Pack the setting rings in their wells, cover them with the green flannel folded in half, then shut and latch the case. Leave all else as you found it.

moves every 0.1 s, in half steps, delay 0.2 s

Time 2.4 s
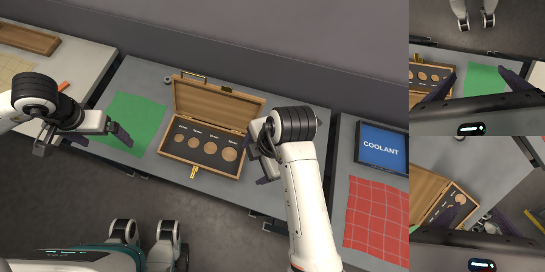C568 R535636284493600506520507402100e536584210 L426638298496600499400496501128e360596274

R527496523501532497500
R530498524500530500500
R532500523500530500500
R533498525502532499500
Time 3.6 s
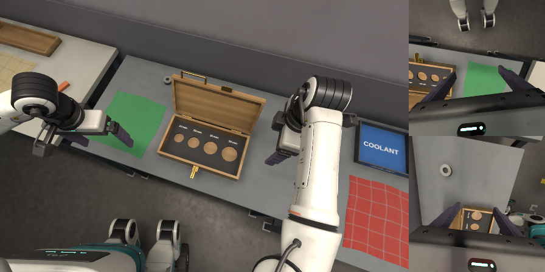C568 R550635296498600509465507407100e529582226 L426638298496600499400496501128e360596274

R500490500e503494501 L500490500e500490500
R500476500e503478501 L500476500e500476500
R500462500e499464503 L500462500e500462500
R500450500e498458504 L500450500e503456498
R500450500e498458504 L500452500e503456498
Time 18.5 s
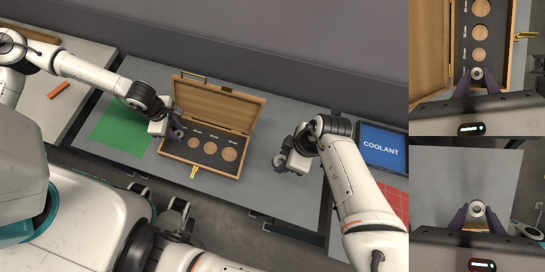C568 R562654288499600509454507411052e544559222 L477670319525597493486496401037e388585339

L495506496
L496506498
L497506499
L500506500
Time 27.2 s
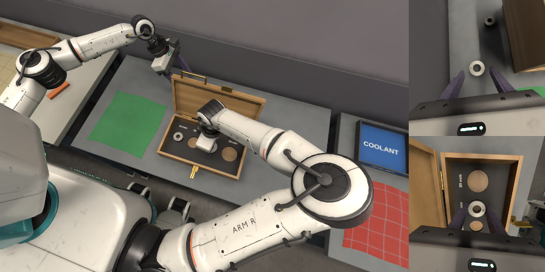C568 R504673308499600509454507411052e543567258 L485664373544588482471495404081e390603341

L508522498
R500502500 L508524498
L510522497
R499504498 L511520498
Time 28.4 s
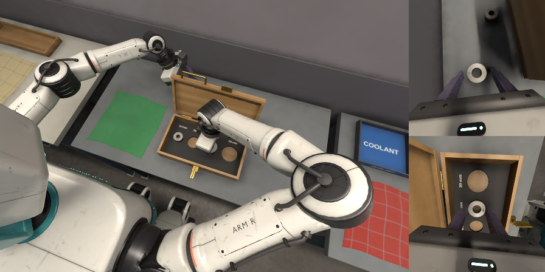C568 R504673308499600508454507411052e543567258 L490676371545588482469496405080e396610339

R500498500
hold
hold
hold
R501500502500500500515 L500500500500500500467
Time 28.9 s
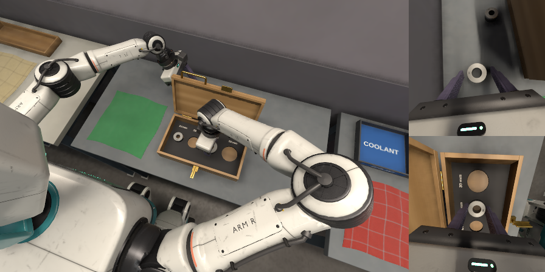C568 R504673308499600508454507411052e543567258 L490676371545588482470496405080e396610339

hold
R500500500
hold
hold
hold
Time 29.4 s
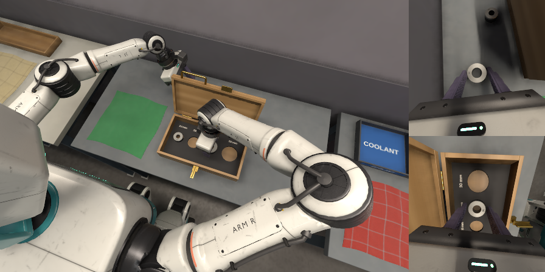C568 R504673308499600509454507411067e543567258 L490676371545588482470496405058e396610339

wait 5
R500486500 L498488501
R499470498 L494476501
R499448498 L484464505
R502434499 L472462507
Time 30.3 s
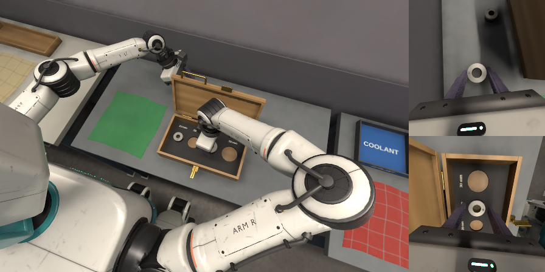C568 R504671308499600509454507412067e543567257 L490675371544588482470496405058e396609339

R505432497 L462466510499500498500
R510438494499502498500 L457470513
R524454486499512498500 L455472514
R542472476500524500500 L456474512
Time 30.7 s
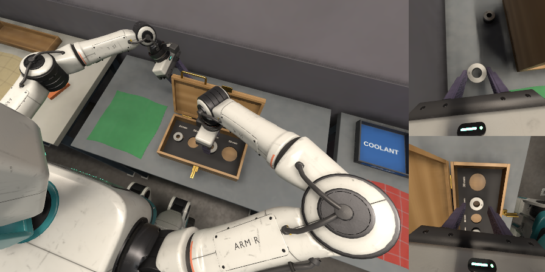C568 R505658308499600509454507412067e543563250 L483668373545588482470496405058e389605341

R555484471500530500500 L455476510
R562488467500532500500e526524441 L455476510
R565490465499532498500 L456478507
R566492466499532498500 L460478502
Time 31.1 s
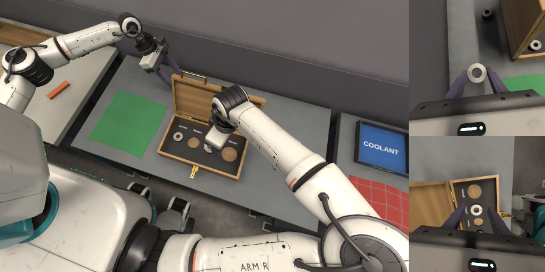C568 R515651302501600509439508421067e546563239 L473663376545588482470496405058e380603343

R564492467499534498500 L466482489500498500500
R564492467499534498500 L474484478500496500500
R564490467499532498500 L479490464498494501500
R566488466499532498500 L483492454498494501500
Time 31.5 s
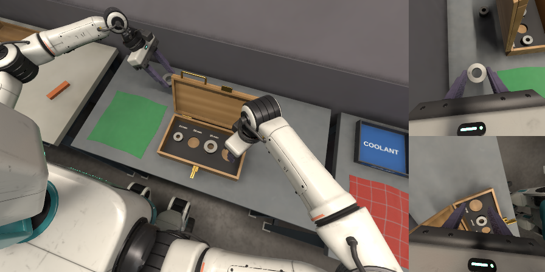C568 R529649295503600509421507439067e551570226 L465659375545588483471496404058e370600344

R566490466499532498500e512550456 L483492450500494500500
R566492466499532498500 L484492449499494498500
R566494466499532498500 L484494449497494499500
R562494467497532499500 L484492449498494501500
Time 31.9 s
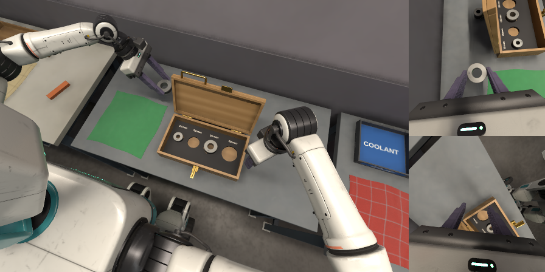C568 R543647288504600508409507460067e554580214 L461658365546588485476497403058e360598344

R549498469493532500500 L485492451500494500500e470480492
R539502471489530502500 L485492451500494500500
R532504475486530504500 L484492452498494501500
R526506478487530505500 L484492452498494501500
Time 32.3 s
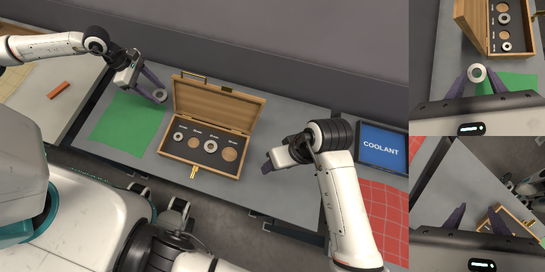C568 R555647282505600504402505483067e556592208 L458656354547588487480496402058e353595342

R524508477487528505500 L484492452500494500500
R524508477487528505500 L484492452499494498500
R522508478487528505500 L485492451499494498500
R520508479487528505500 L489494453498494501500
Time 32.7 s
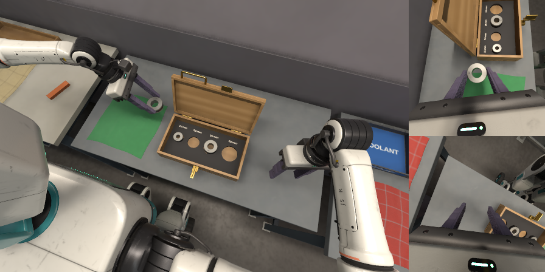C568 R561648277500600493400500505067e556590209 L454655344547588490486496401058e347591340

R522508478487528505500 L499494459498496501500
R525506479489530504500 L509496463500496500500
R523506480489530504500 L523496468500496500500e525482504
R522506478487528505500 L536496475
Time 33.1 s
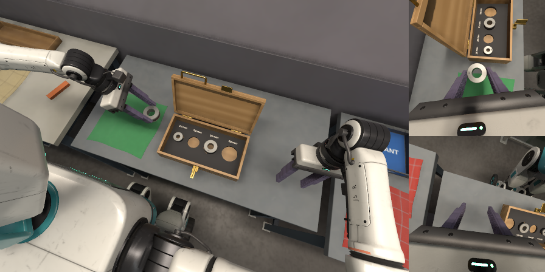C568 R566650272493599484404497527067e555586211 L453654334548588491490496401058e345589339

R523506480487528505500 L545496481500498500500
R524506482487528505500 L548498484499496498500
R523504480487528505500 L548496484
R523504480487528505500 L548498484499498498500
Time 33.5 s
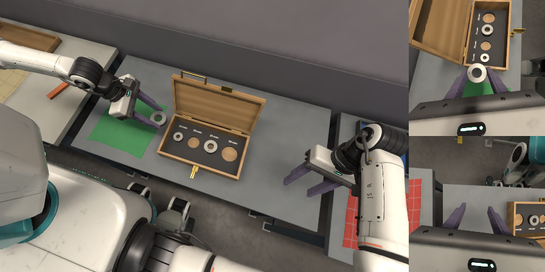C568 R571651268484596478412497548067e555584214 L461654329547588493492496400058e353586340

R523506480489528504500 L548498484500496500500
R524508482489528504500 L548498484e555486499
R524506482487528505500 L548496484502498499500
R521504481487528505500 L547496482501496497500
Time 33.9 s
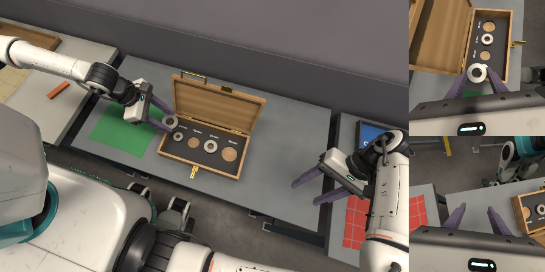C568 R576653263475593473425499566067e556583218 L472654325547588493495495400058e364585342

R521506481487528505500 L547494482
R524506482487528505500 L550494483500498500500
R522506483490528506500 L550498483500498500500
R522508483490528506500 L548500484
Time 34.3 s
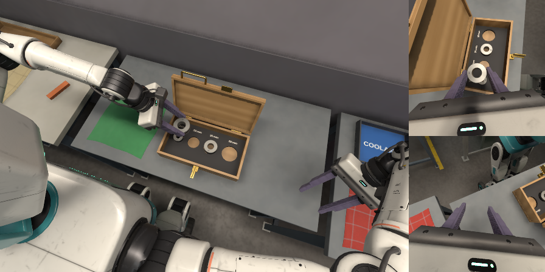C568 R582654259464589471441503581067e556583224 L483653321548587495497496400058e376583341

R517506486490522503500 L539498487499498498500
R511502491492514502500 L525498490
R506500494496508500500 L511498496502498499500
hold
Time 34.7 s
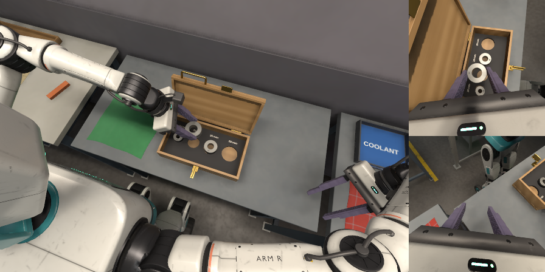C568 R586655256455585472457507590067e557586231 L492654318548588495498495400058e387583339

R500500500
L497498499
B500500499
B500500489
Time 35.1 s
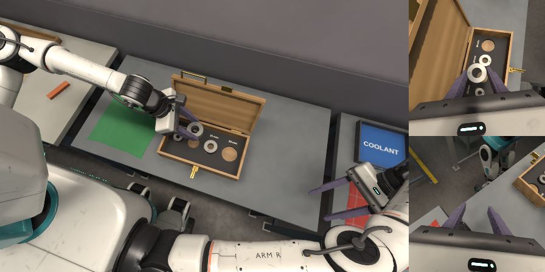C568 R587655255454584472459508591067e557587232 L493654318548588496499496400058e388583338

B500500472
R502500496 L501498497 B500500460
R501502495 L502498496 B500500459
B500500470
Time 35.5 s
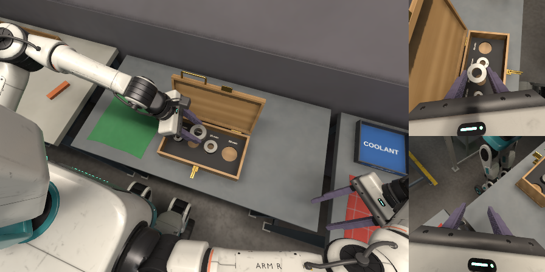C568 R587655246453585474464509593067e557587227 L497654314548587493493496400058e392583339

R498498501
R499498505 L498498504
hold
R500500500
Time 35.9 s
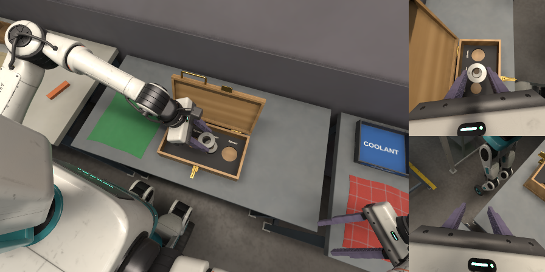C568 R588655234451585478471508595067e556587215 L503654308547588490486496401058e402583341

hold
hold
hold
L510500497
L524504493
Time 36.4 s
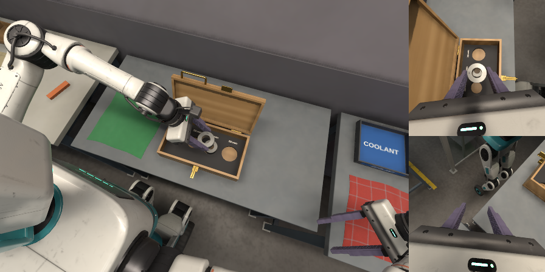C568 R588655235451585478471508595067e556587216 L503654308547588490487496401058e401583341

L535508489
L541510488
L545510486
L545510486
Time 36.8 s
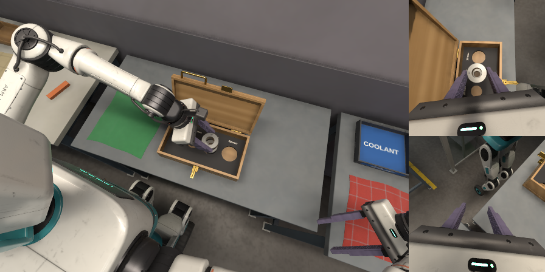C568 R588655235451585478471508595067e556587216 L507655307547588490486496401058e406584340

L543510487
L542510489
L538514490
L531522489
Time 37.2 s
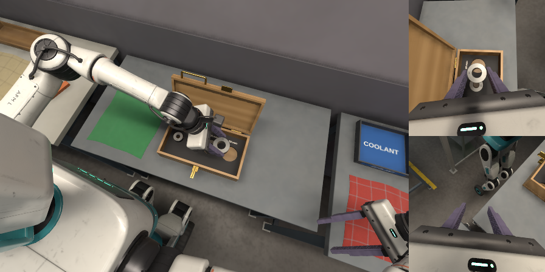C568 R588655235452585478471508595067e556587216 L517658304547588490486496401058e415588335

L521530492
L511534496
L504530500
L502520503
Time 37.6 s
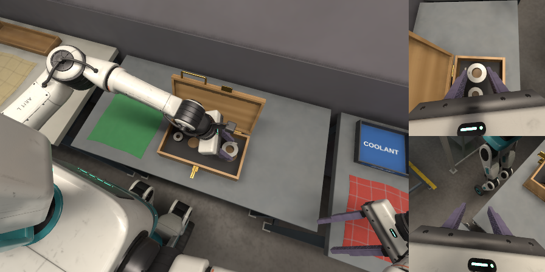C568 R588655235451585478471508595067e556587216 L524663302547588490487496401058e422592331

L499510503
hold
hold
hold
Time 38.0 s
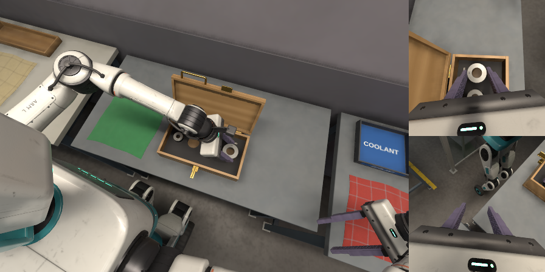C568 R588655235451585478471508595067e556587216 L525668302547588490486496401058e423595331

hold
hold
hold
L501498502
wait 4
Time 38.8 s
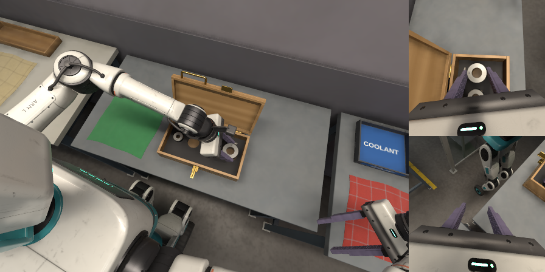C568 R588655235451585478471508595067e556587216 L525669302547588490487496401058e423595331

L501500497
L501502497
L501504497
L500504500
L500506500
L500506500
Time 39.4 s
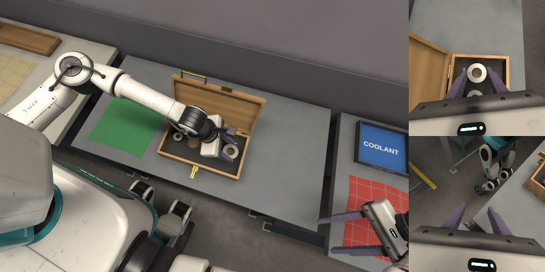C568 R588655235451585478471508595067e556587216 L525669302547588490487496401058e423595331

L499506498
L499506498
L499508498
L500508500
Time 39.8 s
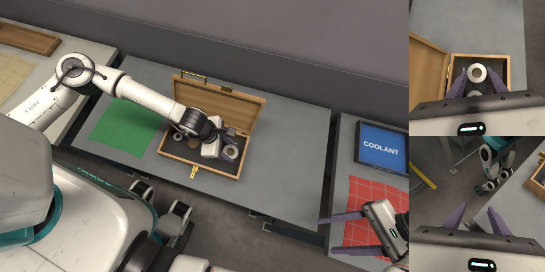C568 R588655235451585478471508595067e556587216 L525671302547588490487496401058e423596331

L501506502
L501504502
hold
hold
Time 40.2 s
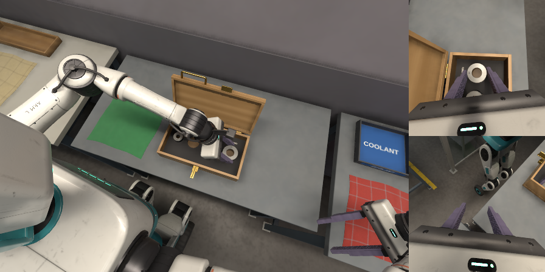C568 R588655235451585478471508595067e556587216 L525673302547588490487496401058e423597331

hold
hold
L500500500500500500516
hold
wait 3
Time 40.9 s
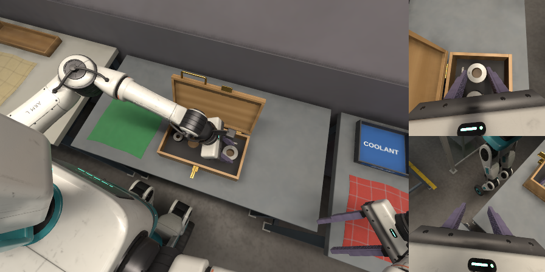C568 R588655235451585478471508595067e556587216 L525673302547588490487496401059e423597331

hold
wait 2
L498484501
L495464503
L490444503
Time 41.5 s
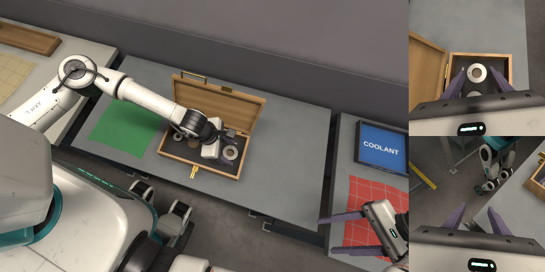C568 R588655235451585478471508595067e556587216 L525673302547588490487496401074e423597331

L486436504
L479440508501502502500
L467452510500506504500
L452472516501512506500
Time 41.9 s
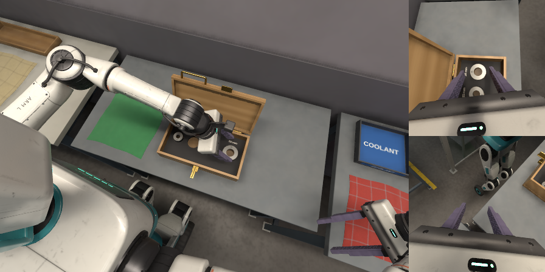C568 R588655235451585478471508595067e556587216 L523661303547588490486496401074e421592332

L439488522501516506500
L432496523501518506500
L430498527502518508500e447492528
L429498525502518508500
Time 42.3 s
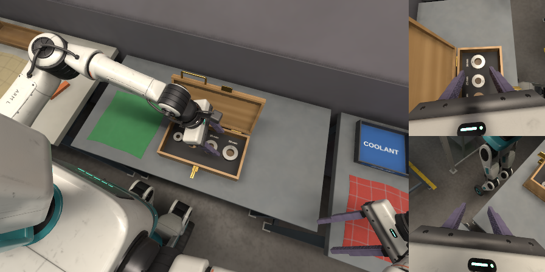C568 R588655235451585478471508595067e556587216 L512655307543589487477497403074e412588337

L429498525503518510500
L429498525503518510500
L432496526502518508500
L432496526502518508500
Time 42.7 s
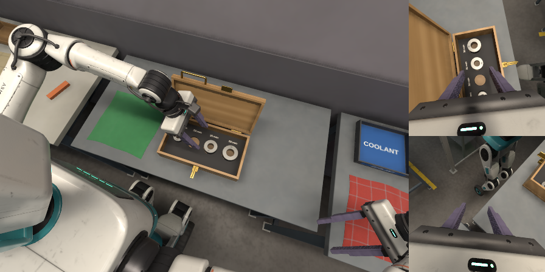C568 R588655235451584478471508595067e556587216 L496655312536592484464498407074e400587343

L430496527502518508500
L428496528502518508500
L427496526503518510500
L430496527503518510500
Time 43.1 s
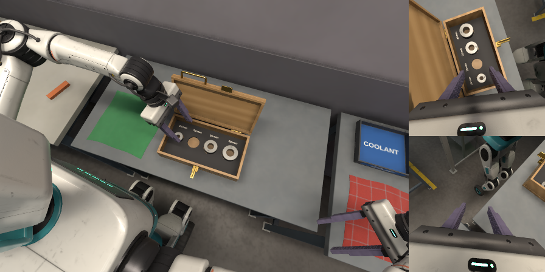C568 R588655235451584478471508595067e556587216 L480654318529594481452497412074e388587347

L434498526502518508500
L448500521501514506500
L463500512500508504500e476494498
L482500506502504503500
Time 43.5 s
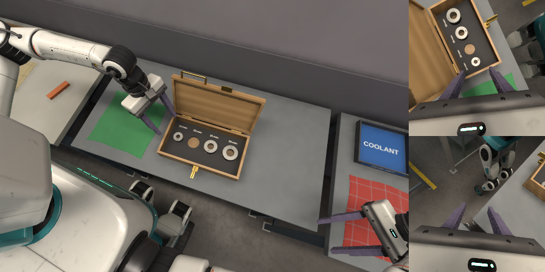C568 R588655235451585478471508595067e556587216 L465653323521596480441496420074e376588349

hold
L500500500
hold
B500500501
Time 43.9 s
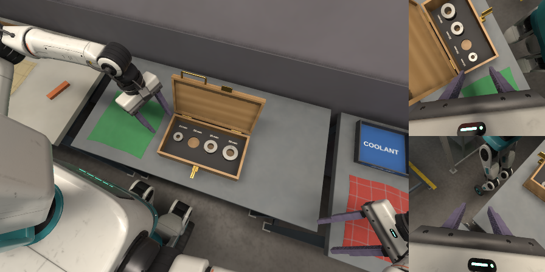C568 R588655235451585478471508595067e556587216 L462653324519596480438496421074e372587348

B500500508
B500500520
R499500503 L498500501 B500500535
B500500548
R499498503 L498500501 B500500558
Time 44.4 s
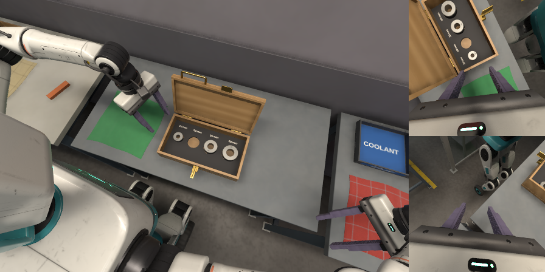C568 R588655239452585477468508594067e556587219 L460653325519596481441496420074e370587347

L498500501 B500500566
R499500503 B500500571
B500500572
B500500569
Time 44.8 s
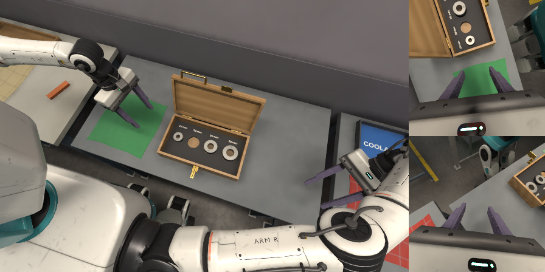C568 R585655268457584469453508588067e557587243 L443653331522596484455496411074e351587337

B500500564
B500500557
R502500499 B500500547
B500500534
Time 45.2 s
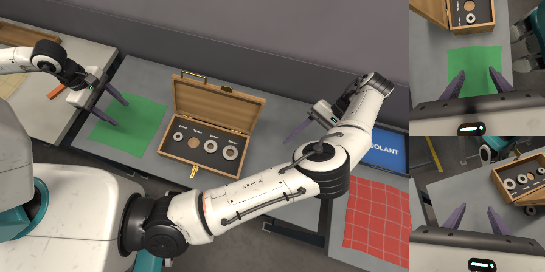C568 R574655302465584460435509576067e552587272 L423653333525596489475496403074e331587320

R501500497 L502500499 B500500519
R502502496
hold
R502500499
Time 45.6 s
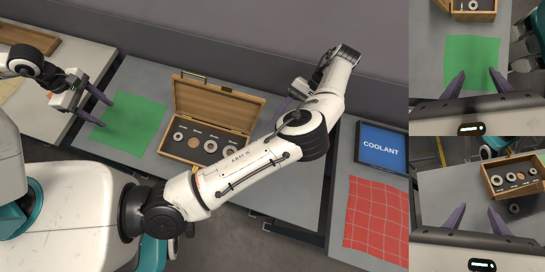C568 R565655319469584456427509568067e548587286 L412653333526596492486496401074e322587309

hold
L500500500
hold
hold
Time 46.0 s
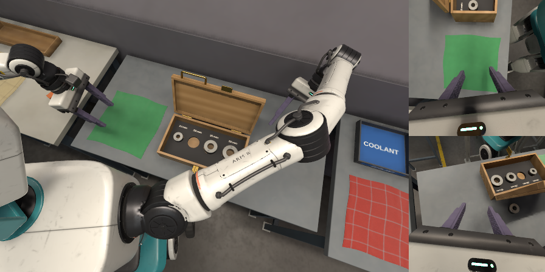C568 R566655318469585457427508568067e548587286 L412653333526596492486496401074e323587309

R491502508500500500497
R482506517
R471510526500500500507
R463512533
R461510532
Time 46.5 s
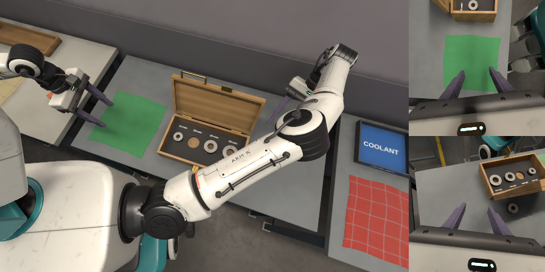C568 R564656320469584456427509568067e547587287 L412653333526596492486496401074e323587309

R461510532
R462512531501500502500
R462512531
R462512531
